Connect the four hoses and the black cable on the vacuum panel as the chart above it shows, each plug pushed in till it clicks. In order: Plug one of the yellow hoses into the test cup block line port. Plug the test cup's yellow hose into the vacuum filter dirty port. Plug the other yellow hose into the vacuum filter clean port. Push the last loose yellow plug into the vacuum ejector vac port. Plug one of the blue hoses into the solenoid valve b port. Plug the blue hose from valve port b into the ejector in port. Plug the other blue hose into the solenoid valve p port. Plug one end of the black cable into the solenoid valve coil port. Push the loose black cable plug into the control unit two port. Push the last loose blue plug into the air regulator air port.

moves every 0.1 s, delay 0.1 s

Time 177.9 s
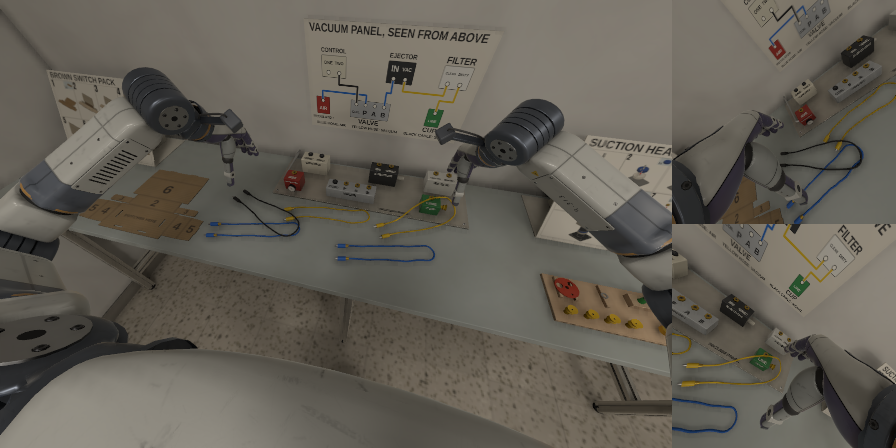C552 R573596357500600500523500597096t515488623i521606624m504606625r487607622l472604602e623573275 L444590365500600500477500403096t515512623i521394624m504394625r487393622l472396602e379572291 E514552

hold
Rm500498500
Ri498500500m500481499r500489501l500498501
Ri496500500m500456485r500458494l502476507
Ri495500500m502445462r502437467l506446496
Rm502460457r503450448l507440468
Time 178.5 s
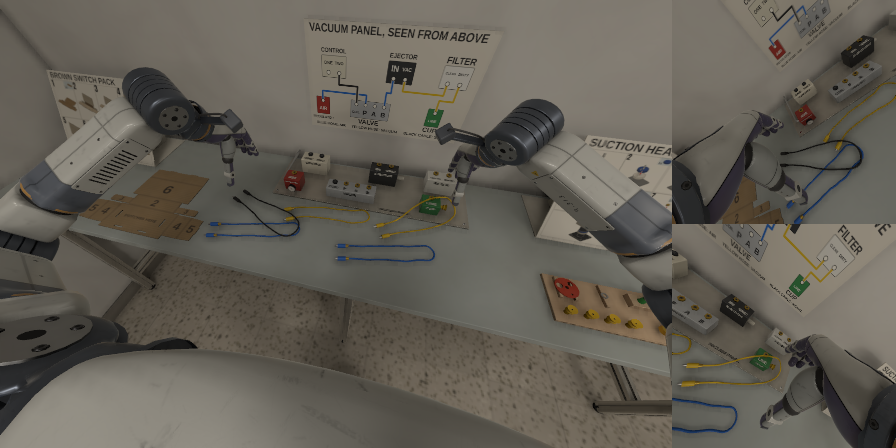C552 R573596357500600500523500597080t515488623i517606624m504560608r488561613l474576609e623573275 L444590365500600500477500403096t515512623i521394624m504394625r487393622l472396602e379572291 E514552

Ri498500500m502483470l505463455
Rl501490465
Rm500499494l500500486
Rm500500495r500501495l500501495
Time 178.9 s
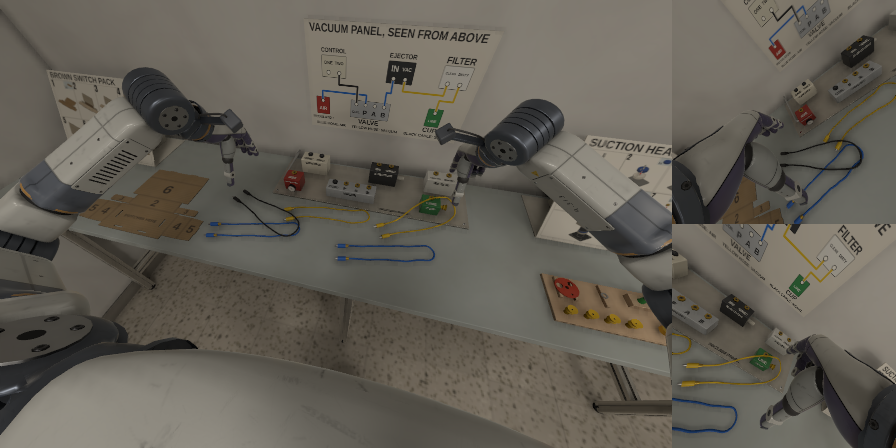C552 R573596357500600500523500597071t515488623i515605624m506543578r490539571l478539563e623573275 L444590365500600500477500403096t515512623i521394624m504394625r487393622l472396602e379572291 E514552

R499500500l500500497
R497501500500500502500
R492503501500500505500
R487505501500501509500e499503500
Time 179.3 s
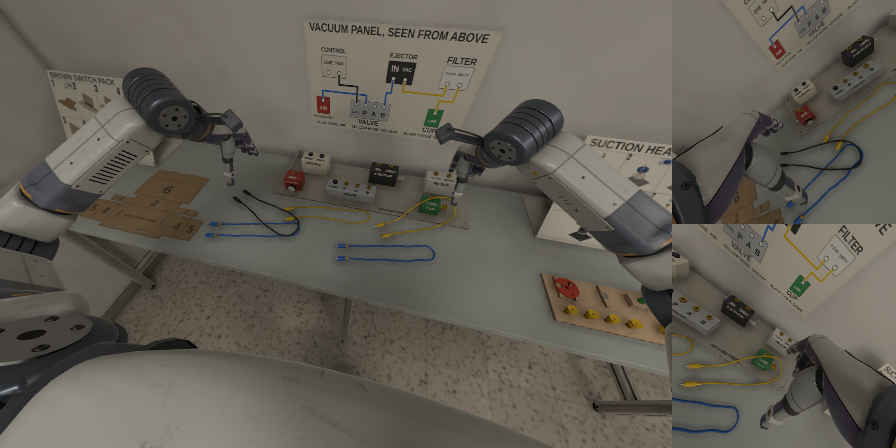C552 R572596357498600500523500597072t515488623i515606624m506543574r490540566l478539560e623573275 L444590365500600500477500403096t515512623i521394624m504394625r487393622l472396602e379572291 E514552

R481506501499502512500e499503500
R476506501499502516500e498505500
R470506500499502520500e497507500
R466506500498504523500e497508500
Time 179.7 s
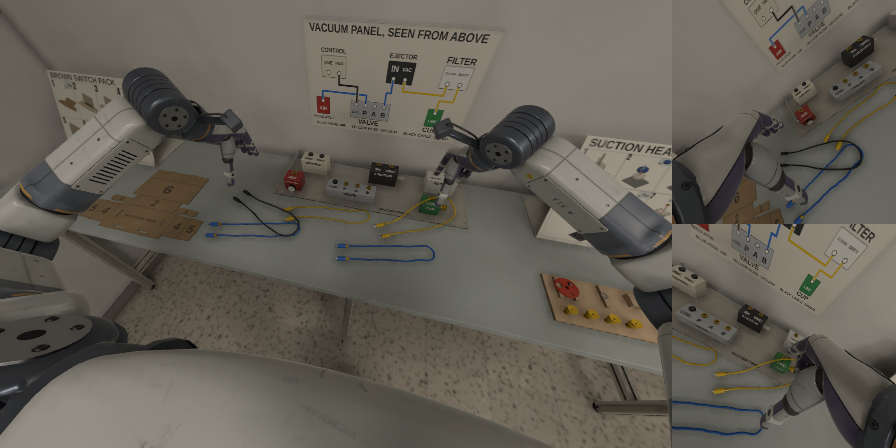C552 R563599357479598499524506597072t515488623i515606624m506543574r490540566l478539560e622575275 L444590365500600500477500403096t515512623i521394624m504394625r487393622l472396602e379572291 E514552

R461504499496505527500e496509500
R457502498494506531500e495511500
R455498498492508534500e495512499
R454493498490510537500e494513500
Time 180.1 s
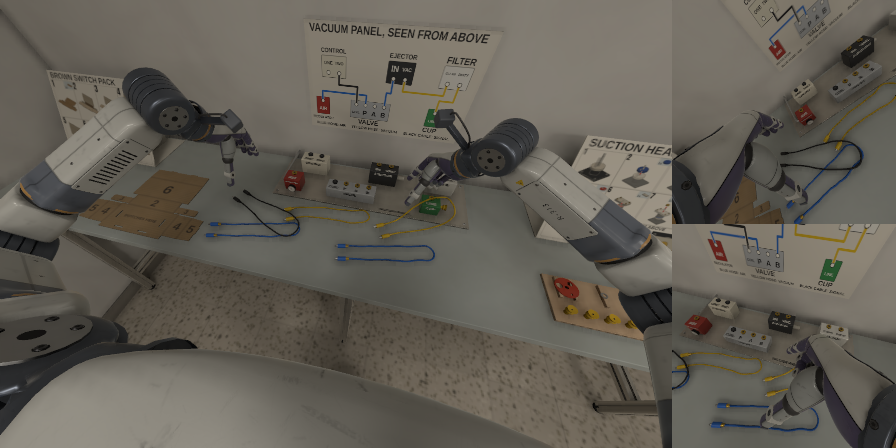C552 R545600356442582495526524594072t515488623i515606624m506543574r490540566l478539560e620578275 L444590365500600500477500403096t515512623i521394624m504394625r487393622l472396602e379572291 E514552

R455488498487511541500e494515498
R457483498484512544500e494516497
R462478500480514546500e493516497
R467474504476516549500e492517497
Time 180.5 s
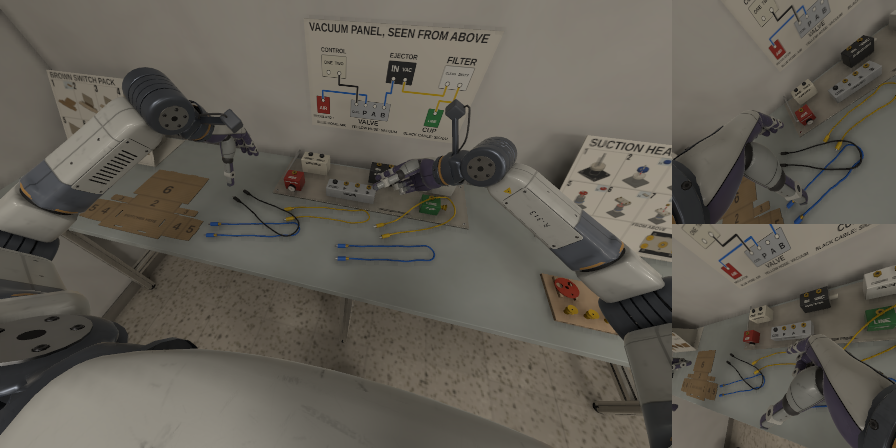C552 R525592355406534496517556581072t515488623i515606624m506543574r490540566l478539560e617584275 L444590365500600500477500403096t515512623i521394624m504394625r487393622l472396602e379572291 E514552

R475472508471516552500e491519496
R485472513468516554500e490520495
R496474518464517555500e490520494
R507480523461517556500e489520494
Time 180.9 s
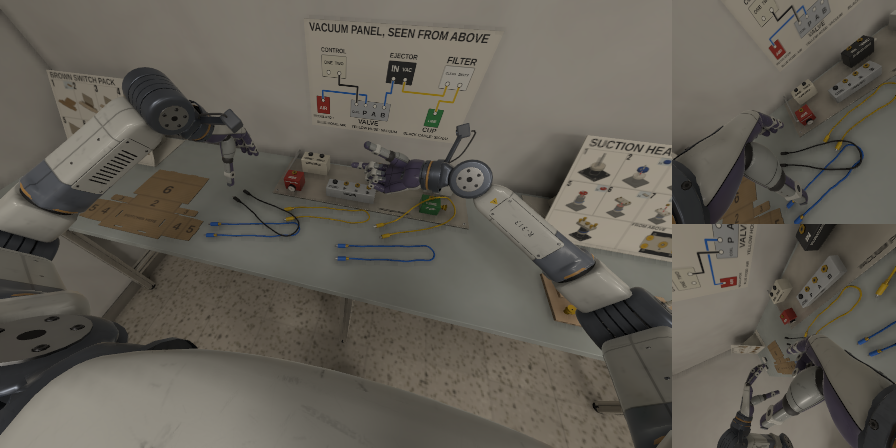C552 R516576362413457526471585543072t515488623i515606624m506543574r490540566l478539560e613593273 L444590365500600500477500403096t515512623i521394624m504394625r487393622l472396602e379572291 E514552

R517489527458516558500e489521493
R526501530455516561500
R532516532453516563500
R536530530453517563500
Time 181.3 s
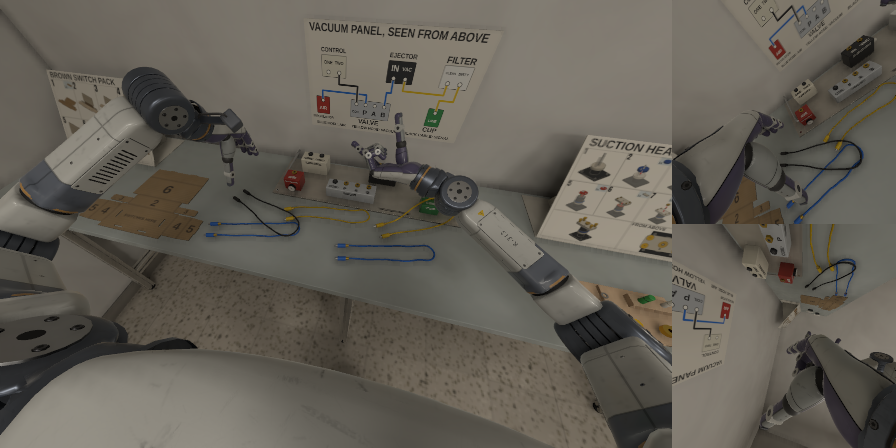C552 R526573374466439572419558511072t515488623i515606624m506543574r490540566l478539560e609599271 L444590365500600500477500403096t515512623i521394624m504394625r487393622l472396602e379572291 E514552

R536542524455518562500
R533548517458519561500e486517492
R525543509465519556500e486514495
R516527502475520548500e489507501
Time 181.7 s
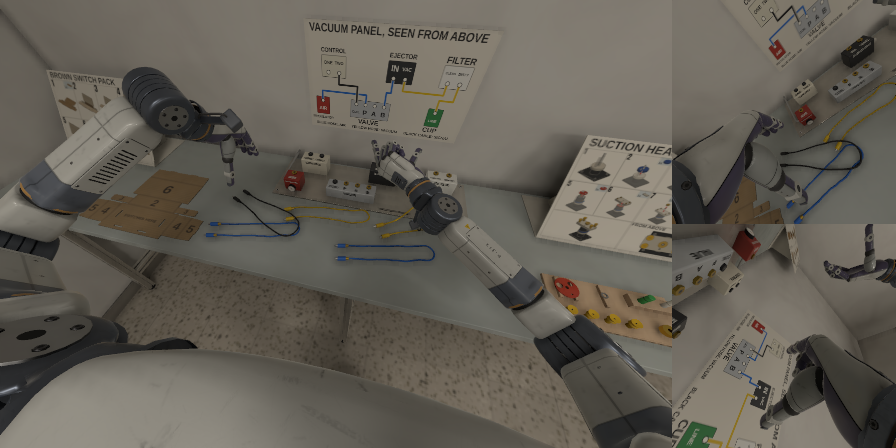C552 R543595385526501596407476526072t515488623i515606624m506543574r490540566l478539560e602609267 L444590365500600500477500403096t515512623i521394624m504394625r487393622l472396602e379572291 E514552

R509511496483520542500e491502506
R507498493490520538500e493498509
R508489491495520535500e493496512
R512482492497522533500e492494514
